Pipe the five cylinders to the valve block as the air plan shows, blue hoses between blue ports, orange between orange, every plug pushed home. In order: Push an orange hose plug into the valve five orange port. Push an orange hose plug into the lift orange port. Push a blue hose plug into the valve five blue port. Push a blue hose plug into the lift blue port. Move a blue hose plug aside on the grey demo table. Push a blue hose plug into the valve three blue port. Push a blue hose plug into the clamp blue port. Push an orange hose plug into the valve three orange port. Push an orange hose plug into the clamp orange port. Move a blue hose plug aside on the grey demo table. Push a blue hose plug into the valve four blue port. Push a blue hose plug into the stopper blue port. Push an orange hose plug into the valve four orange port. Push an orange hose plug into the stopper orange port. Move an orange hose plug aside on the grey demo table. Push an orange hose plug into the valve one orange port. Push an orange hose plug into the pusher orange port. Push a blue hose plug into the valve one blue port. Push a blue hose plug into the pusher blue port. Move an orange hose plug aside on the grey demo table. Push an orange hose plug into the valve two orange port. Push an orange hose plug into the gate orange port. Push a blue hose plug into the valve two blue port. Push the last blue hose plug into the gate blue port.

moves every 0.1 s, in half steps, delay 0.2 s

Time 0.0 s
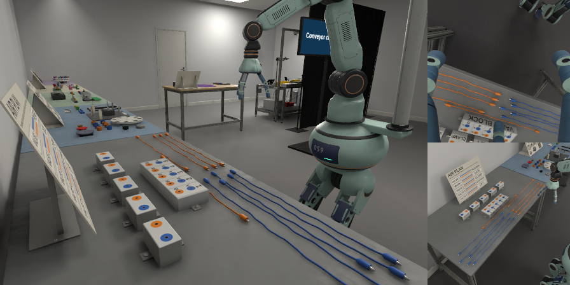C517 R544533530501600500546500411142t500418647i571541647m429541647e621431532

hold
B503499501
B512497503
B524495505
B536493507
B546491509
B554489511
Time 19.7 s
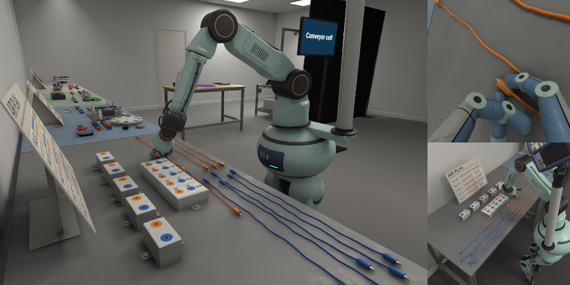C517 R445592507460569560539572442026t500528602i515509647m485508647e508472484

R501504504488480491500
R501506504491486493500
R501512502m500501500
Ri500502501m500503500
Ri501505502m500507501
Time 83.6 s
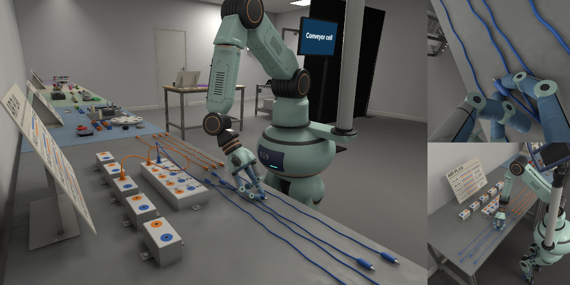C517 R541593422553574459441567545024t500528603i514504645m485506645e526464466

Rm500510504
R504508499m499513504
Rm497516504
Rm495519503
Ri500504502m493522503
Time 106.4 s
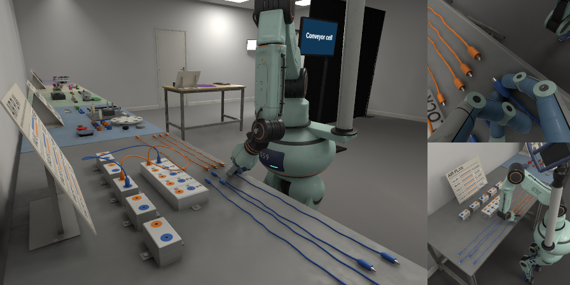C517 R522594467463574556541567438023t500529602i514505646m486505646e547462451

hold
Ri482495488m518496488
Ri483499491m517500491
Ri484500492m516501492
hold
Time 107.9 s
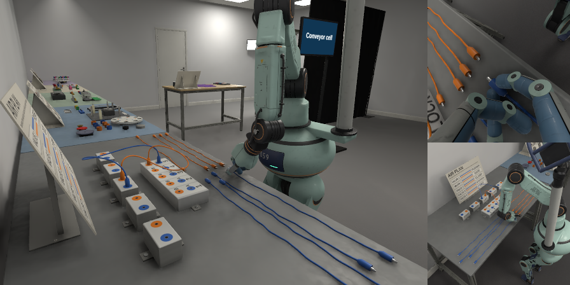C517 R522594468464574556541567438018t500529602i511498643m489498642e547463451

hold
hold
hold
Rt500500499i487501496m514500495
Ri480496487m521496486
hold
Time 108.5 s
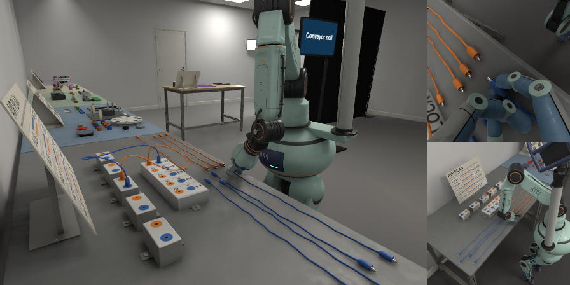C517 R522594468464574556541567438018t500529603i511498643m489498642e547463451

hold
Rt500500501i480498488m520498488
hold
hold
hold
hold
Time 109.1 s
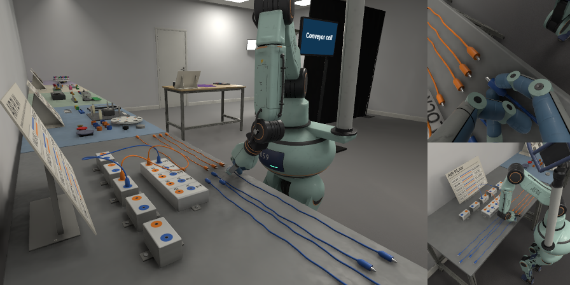C517 R522594468464574556541567438018t500529603i511497642m489496641e547463451

hold
R500474500
R495448504
R472440523
R445450548503500501500
R423470564
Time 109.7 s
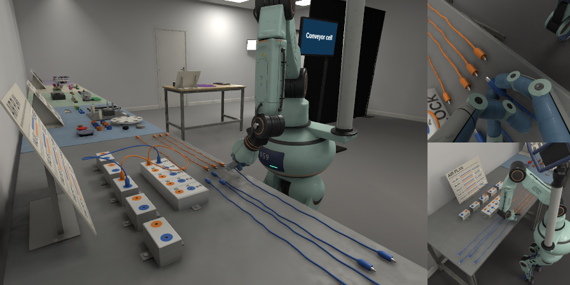C517 R522589468463574556541567438018t500529603i511497642m489496641e548458454

R414490574
R409498578503500503500
R410500580
R410500580503498503500
R408498581
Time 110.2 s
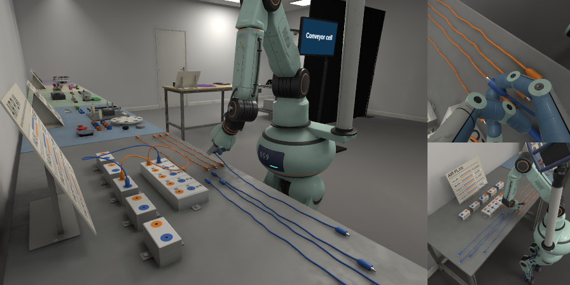C517 R502582486464573557540568439018t500529603i511497642m489496641e538452469

R407500579501498504500
R407500579
R407500579503498503500
R407498579
R407500579503498503500
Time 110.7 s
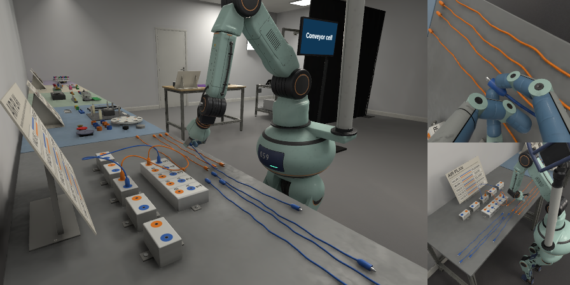C517 R478581508462572558540569440018t500529603i511497642m489496641e525453484

R409502578
R415508571501498504500
R427518563
R447532547
R467544533503500501500
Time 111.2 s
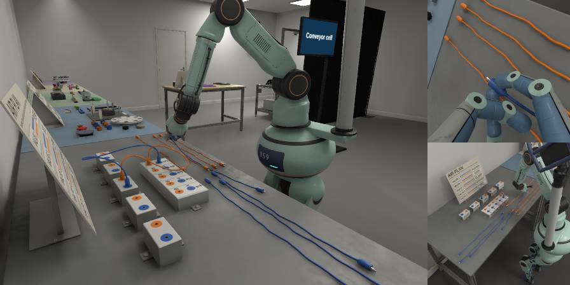C517 R455582530461571559539571442018t500529603i511497642m489496641e514458498

R480544522
R488536513
R496520506
hold
hold
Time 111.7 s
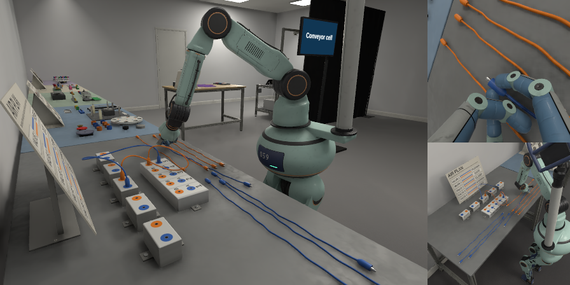C517 R446591539461570560539572442018t500529603i511497642m489496641e506468502

hold
Ri500503499m500502499
Ri510506499m490506499
hold
Rt500500499i510505498m490505498
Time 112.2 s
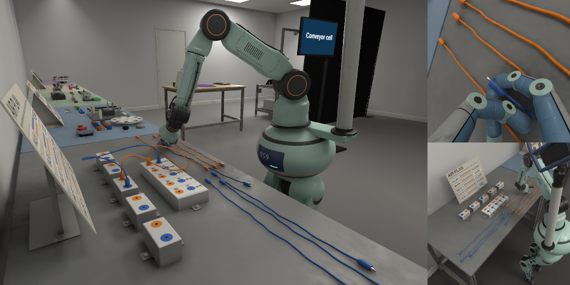C517 R446592539460569560539572443020t500529603i513498642m488497641e505469502

Ri503505503m496506504
Ri497505505m503505505
Ri493503504m507503504
Rt500500501i494502503m505502503
hold
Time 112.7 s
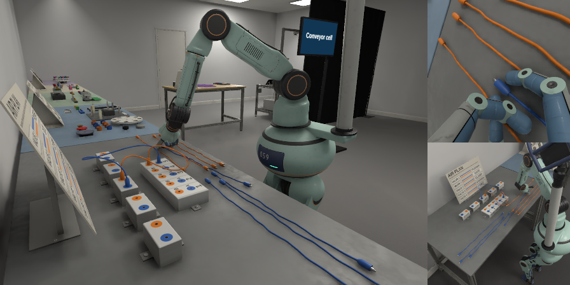C517 R446592539460569560539572443031t500529602i520507645m481507644e505469502

hold
Rm501501501
hold
R500494500
R497464499498508501500
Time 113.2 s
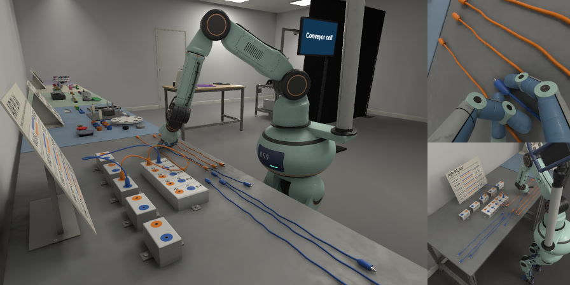C517 R446592539460569560539572443027t500529603i515508647m484509647e505469502

R497428499499522503500
R502404493501546504500
R511402479501566502500
R538428452498574501500
R561458429496578501500
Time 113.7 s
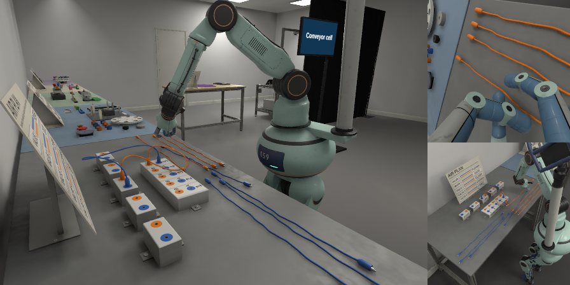C517 R447576538474569568522573435026t500529603i515508647m485509647e511462501

R573480416498580501500
R575492415497578499500
R576498417497578499500
R577500419498580501500
R579500418498580501500
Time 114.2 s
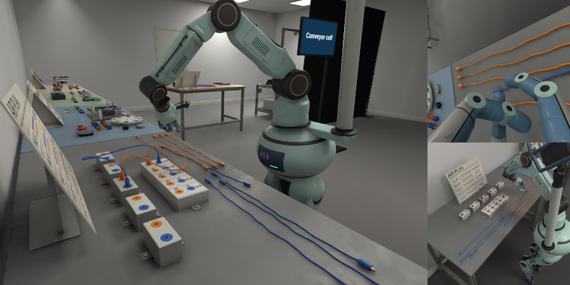C517 R465567518522571567473570434026t500529603i515508647m485509647e512462493

R579502418498580501500
R579502420497580499500
R580500422497580499500
R580500422496582501500
R581500419496582501500
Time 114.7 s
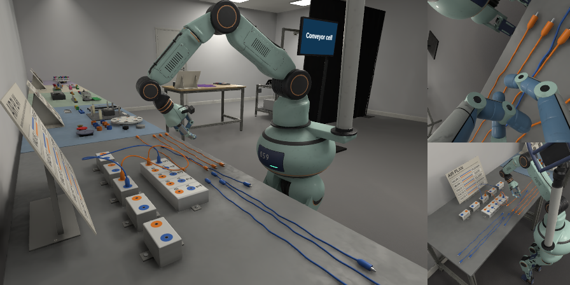C517 R487567494559572535435569468026t500529603i515508647m485509647e511464491

R582500421496580501500
R582504421496580501500
R582510421496580501500
R581516424496580501500
R576528429498576501500
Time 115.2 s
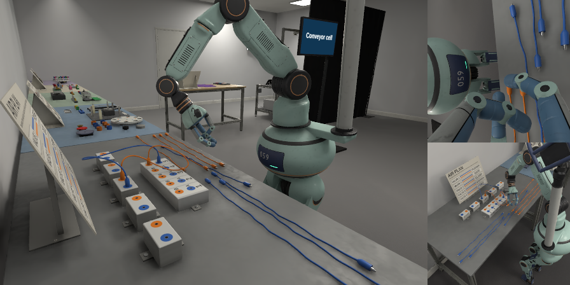C517 R509568470566574486428567519026t500529603i515508647m485509647e519455494

R569540438498570501500
R552552455498558501500
R536560472499542503500
R525556482501524502500
R519544487
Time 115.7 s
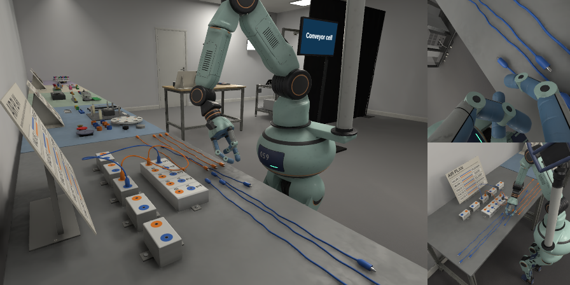C517 R525578452545574450451567556026t500529603i515508647m485509647e526449493

R510526492
hold
hold
hold
R512504485500496500500
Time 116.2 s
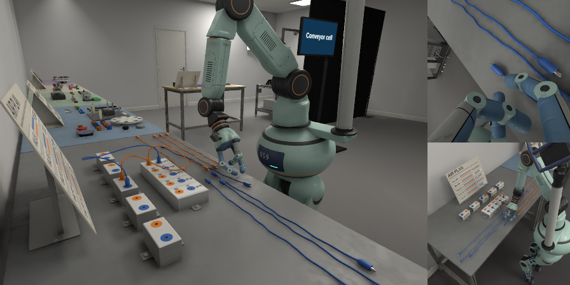C517 R528586449541575447455567559026t500529603i515508647m485509647e521454489

R523510470500492500500
R529512464500490500500
R526512467500492500500
R517518481500494500500
R504526494
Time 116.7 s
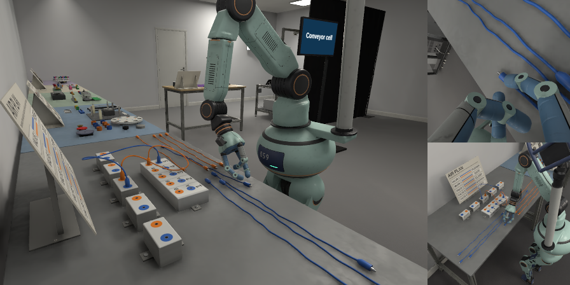C517 R533588443544575450451567557026t500529603i515508647m485509647e522456484

R500528500
R501524502
R501514502
R500508500i500504501m499504501
Ri500508501m498508502
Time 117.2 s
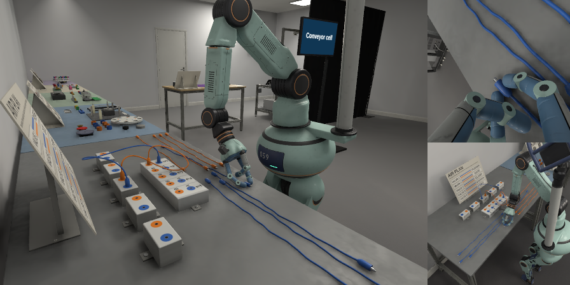C517 R534594442545574450450567555024t500529603i515505646m486505646e519461480

Ri500512502m497512503
Ri489503500m511502500
Ri480494489m521493488
Ri482494490m519493489
Ri484497491m517496490
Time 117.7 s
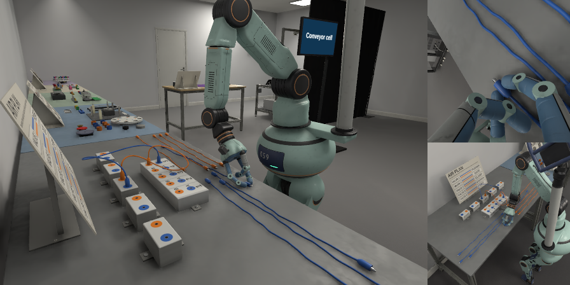C517 R534594442545574450450567555020t500529603i512505646m488505646e519461480

Ri485500493m516500492
hold
hold
hold
hold
hold
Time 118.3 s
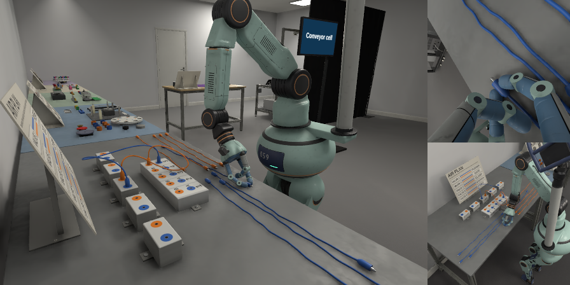C517 R534594442544575450450567556018t500529603i512502644m489502644e519462480

Rt500500499i488497496m512498496
Ri481493487m519493487
hold
Ri481495487m519495487
Rt500500501i482499490m519499490
Rm518500490
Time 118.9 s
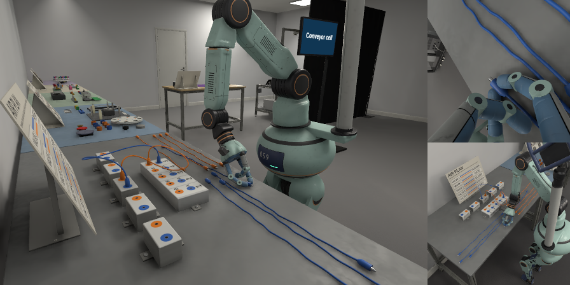C517 R534594442544575450450567556018t500529602i511498643m489498643e519462480

hold
hold
hold
hold
Rt500500499i487501496m514500495
Ri479496487m521496487
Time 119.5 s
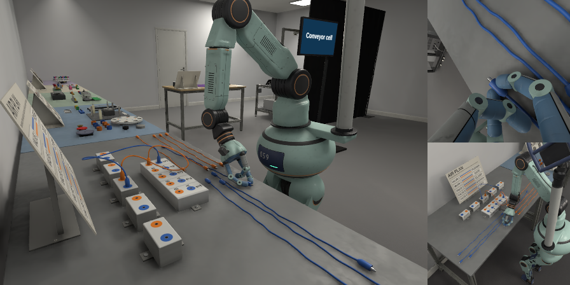C517 R534594442544575450450567556018t500529603i511498643m489498642e518462480

Ri479496486m521496486
hold
Rm520498487
Ri480498488m520499488
hold
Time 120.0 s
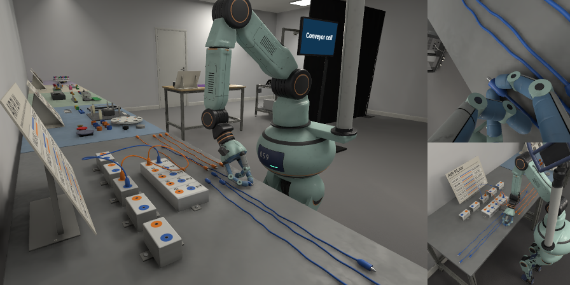C517 R534594442544575450450567556018t500529602i511497642m489497642e518462480

hold
hold
hold
hold
R500474500497500503500
R499444498496500506500
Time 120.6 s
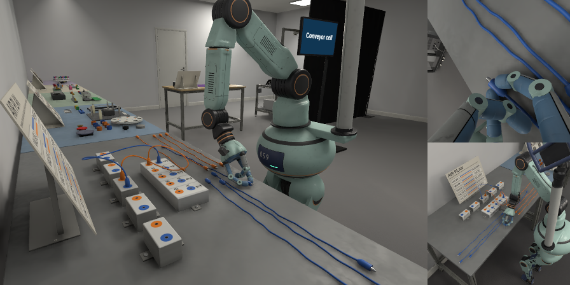C517 R534594442544575450450567556018t500529602i511497642m489497641e518462480

R492418496503494497500
R478406493514488486500
R447412490534482489500
R420422485552476498500
R408440482567480514500
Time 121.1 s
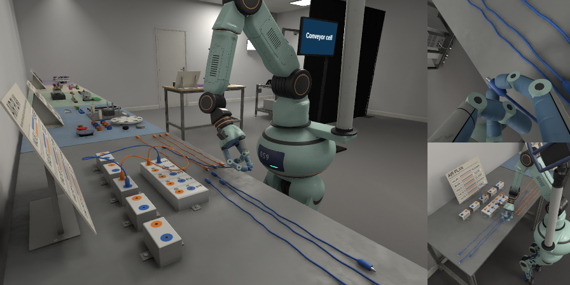C517 R532578441548575454449566555018t500529602i511497642m489497641e528450485

R408456482574486528500
R415466482574494539500
R422472484569500549500
R429476486561504556500
R433478486557506562500
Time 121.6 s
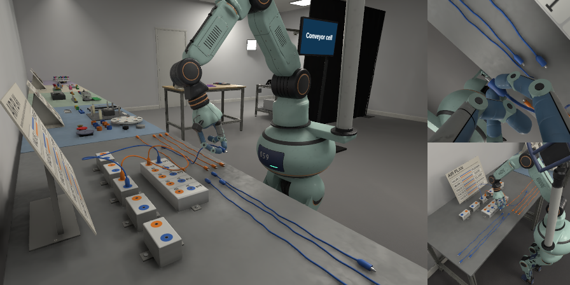C517 R509564440539591512435518574018t500529602i511497642m489497641e534450476

R438480487553508568500
R438486489546508573500
R439494490540508575500
R438504493535508572500
R435528498522508549500
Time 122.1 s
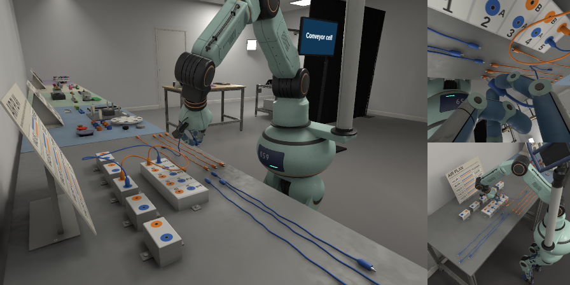C517 R490557439491581558452445569018t500529602i511497642m489497641e537458462

R436554504512510526500
R455572512507508508500
R480578514508504499500
R494568513507502495500
R497552510505500496500
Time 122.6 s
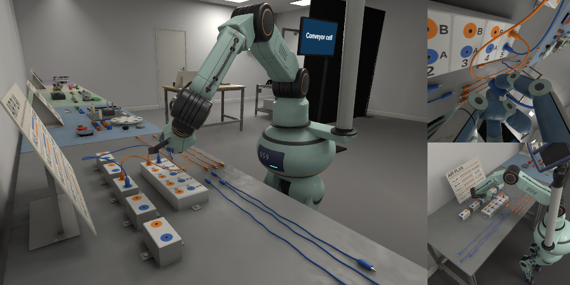C517 R474566440471560574483420558018t500529602i511497642m489497641e531476451

R498530505
hold
R501502502500500500500
hold
R500500500
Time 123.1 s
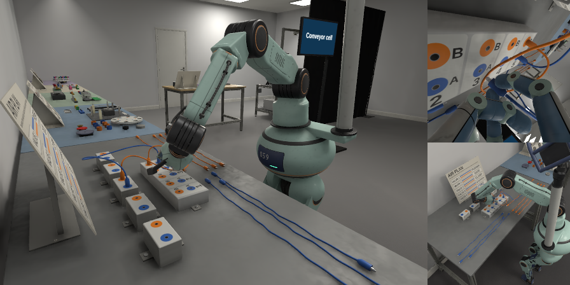C517 R473577442473558577481419555018t500529602i511497642m489497641e528485448

hold
hold
R499498498
hold
hold
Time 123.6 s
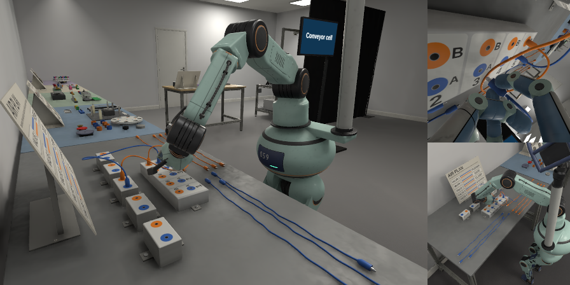C517 R473577442473558577481419555018t500529602i511497642m489497641e528485448

hold
R501512504506500500500
R502520506511498500500
R501516502509498501500
hold
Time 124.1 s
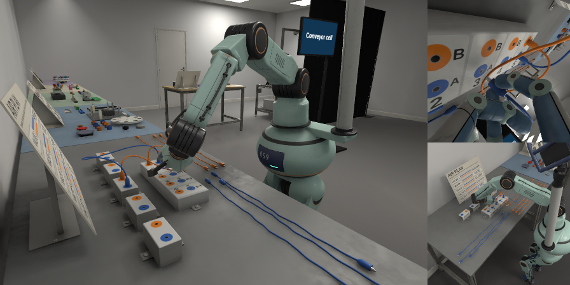C517 R473579443473556579481417552018t500529602i511497642m489497641e528486448

hold
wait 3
R501500502
R501502502
hold
hold
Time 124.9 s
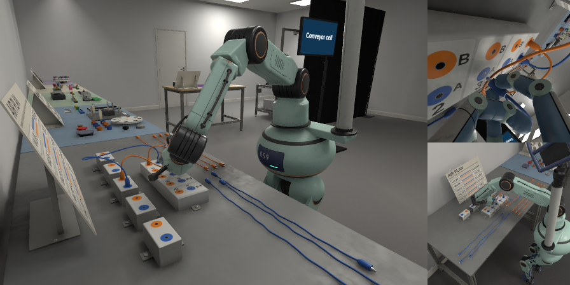C517 R473580443473554580481416550018t500529602i511497642m489497641e527489447

hold
R497502499
R497506499
R499510498
R500514500
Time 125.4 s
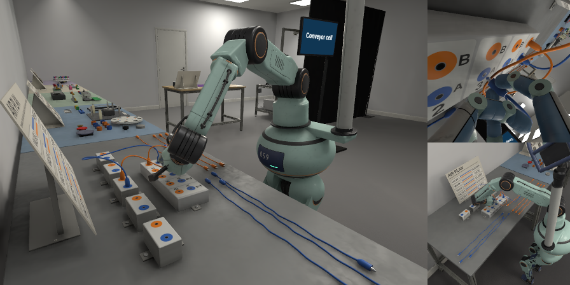C517 R473580443473554580481416550018t500529602i511497642m489497641e527489446

R502516499
R502518499
R499516498
hold
R500504500
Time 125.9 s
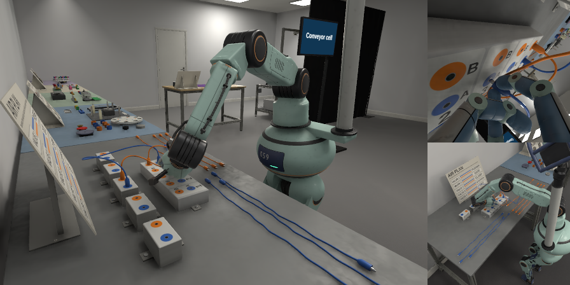C517 R473583443472553580481415550017t500529602i510500642m490499642e527492446

R499498503
R499498503
hold
R500500500
hold
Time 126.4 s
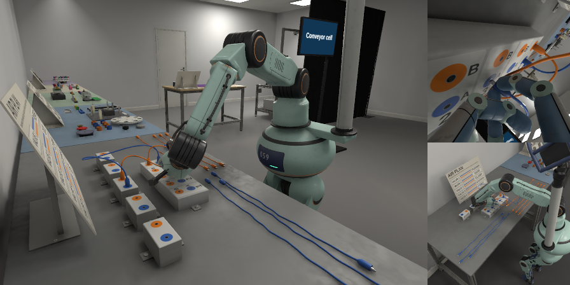C517 R473583443473553580481415550017t500529602i510500642m489499642e527492446

R500494500
R500464500
R500430500
R500400500494500496500
R500392500491498493500
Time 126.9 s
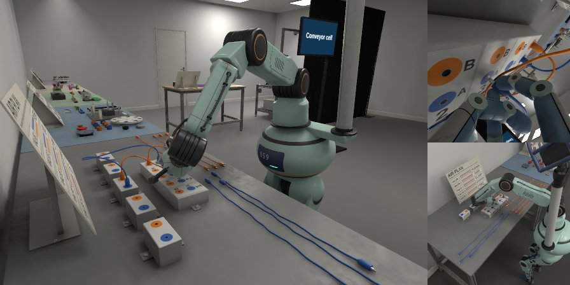C517 R473580443473554580481416550017t500529602i510499642m489497642e527489447

R498428501
R500476500497500499500
hold
hold
hold
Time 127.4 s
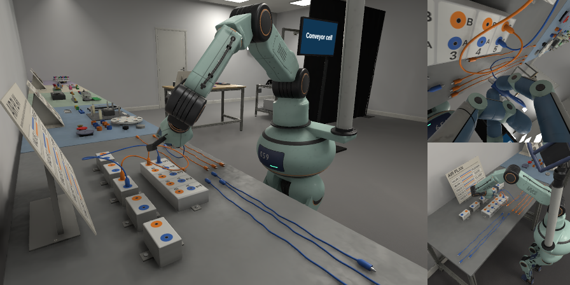C517 R473560443473559577478419554017t500529602i510499642m489497642e531474453

hold
hold
R506446504472496482500
R519400512445492465500
R556412531432488459500
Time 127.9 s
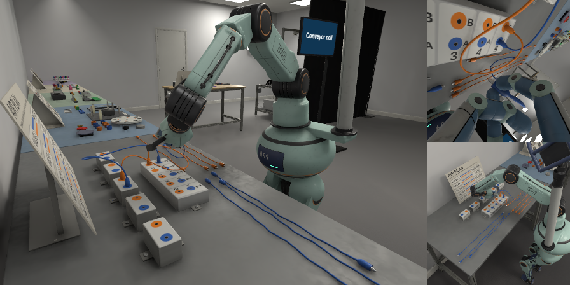C517 R473560443473558577478419554017t500529602i510499642m489497642e531474453

R591462544429488458500
R606500546431490457500
R612520549430490455500
R610530551430490455500
R606538551430490455500
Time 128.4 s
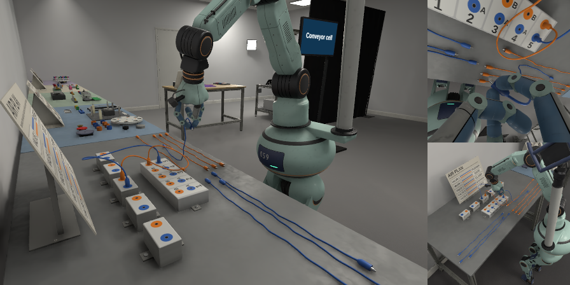C517 R491548449496596528451473583017t500529602i510499642m489497642e545440483

R589562540430490455500
R569590526433490456500
R540612511437490461500
R522624496443492466500
R522620484465496479500
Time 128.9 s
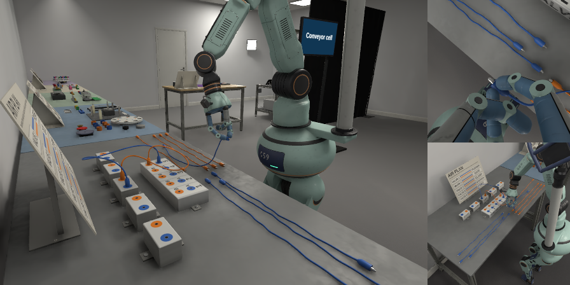C517 R518562457534588467447547571017t500529602i510499642m490497641e544436497

R530604472
R544574458497500499500
R552542449
R547520453
R537510461
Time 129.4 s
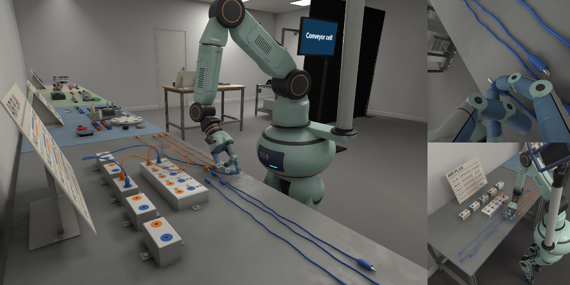C517 R526589450548569446454572552017t500529602i510499642m490497641e515461489

R521504477
hold
hold
hold
hold
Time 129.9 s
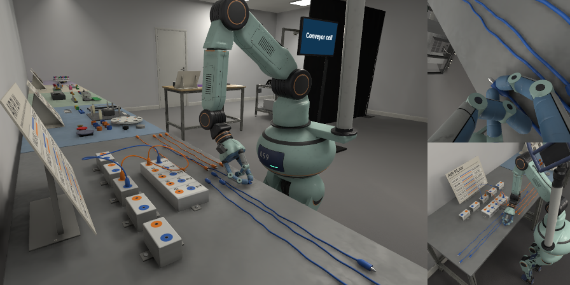C517 R534592442548570446454572552017t500529602i510499642m490497641e517463481

hold
hold
Ri506504500m493505500
Ri510506499m490506499
Ri510506498
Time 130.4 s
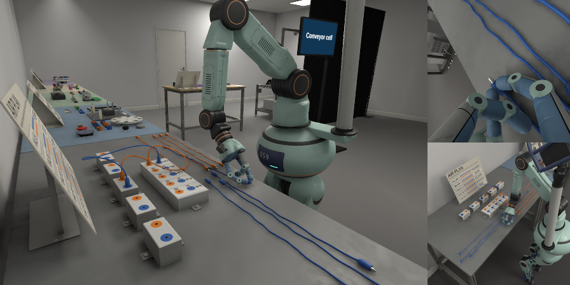C517 R534592442548569446454572552017t500529602i510499642m490496641e517463481

Ri510507502m491507502
Ri501504505m499506505
Ri495502504m504504505
Rt500500501i495501504m505502504
Ri496500502m504501502
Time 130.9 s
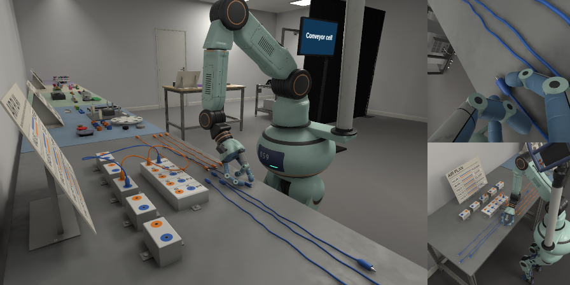C517 R534592442548569446454572552033t500529602i521507643m479505643e517463481

hold
Ri499500500m502501500
hold
hold
R493472509503500503500
R483448519504500505500
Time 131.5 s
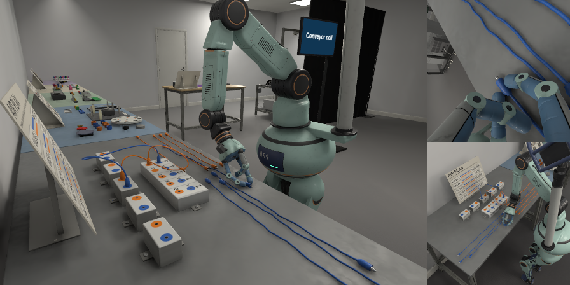C517 R534592442548569446454572552027t500529603i515508646m485509647e517463481

R471452530507500506500
R463470539507500506500
R464482536
R471486530503498501500
R485494516
